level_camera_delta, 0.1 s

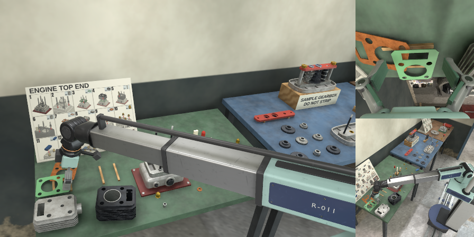R -348 814 821, -24 97 -2, 31 6 -95, 96. Base. Camera 850, 4 54 84, 100 -8 0

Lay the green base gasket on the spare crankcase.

R492519498503503498500 B500500500
